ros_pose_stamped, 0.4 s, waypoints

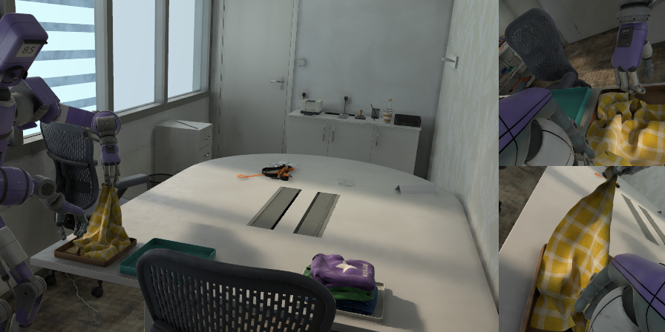R 401 -71 82, 0 0 -100, 37 93 0, 32, tips 15 23 125, 21 70 125, 4 71 126, -12 71 122. L 412 152 212, 0 0 -100, -66 75 0, 0, tips 15 -41 125, 20 -51 126, 4 -49 126, -12 -47 122. Base. Camera 1398 -1446 782, -26 93 -26, 96 28 6
right_pose: {position: {x: 0.4007, y: -0.0714, z: 0.0822}, orientation: {x: 0.186, y: 0.982, z: 0.000, w: 0.001}}
right_gripper: {position: 0.0321}
right_thumb: {thumb_x: 0.0150, thumb_y: 0.0234, thumb_z: 0.1246}
right_index: {index_x: 0.0210, index_y: 0.0704, index_z: 0.1253}
right_middle: {middle_x: 0.0042, middle_y: 0.0706, middle_z: 0.1257}
right_ring: {ring_x: -0.0121, ring_y: 0.0705, ring_z: 0.1218}
left_pose: {position: {x: 0.4119, y: 0.1516, z: 0.2119}, orientation: {x: 0.353, y: -0.935, z: 0.000, w: 0.001}}
left_gripper: {position: 0.0000}
left_thumb: {thumb_x: 0.0145, thumb_y: -0.0410, thumb_z: 0.1250}
left_index: {index_x: 0.0205, index_y: -0.0513, index_z: 0.1259}
left_middle: {middle_x: 0.0042, middle_y: -0.0492, middle_z: 0.1258}
left_ring: {ring_x: -0.0124, ring_y: -0.0471, ring_z: 0.1215}
base: {forward: 0.0000, left: 0.0000, turn_left: 0.000}

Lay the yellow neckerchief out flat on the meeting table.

right_pose: {position: {x: 0.3845, y: -0.0434, z: 0.0318}, orientation: {x: 0.094, y: 0.996, z: -0.009, w: 0.000}}
right_gripper: {position: 0.0317}
right_thumb: {thumb_x: 0.0149, thumb_y: 0.0234, thumb_z: 0.1245}
right_index: {index_x: 0.0210, index_y: 0.0701, index_z: 0.1256}
right_middle: {middle_x: 0.0042, middle_y: 0.0707, middle_z: 0.1257}
left_thumb: {thumb_x: 0.0184, thumb_y: -0.0717, thumb_z: 0.1103}
left_index: {index_x: 0.0193, index_y: -0.0322, index_z: 0.1170}
left_middle: {middle_x: 0.0051, middle_y: -0.0405, middle_z: 0.1215}
left_ring: {ring_x: -0.0124, ring_y: -0.0470, ring_z: 0.1215}
base: {forward: 0.0000, left: -0.0001, turn_left: 0.000}
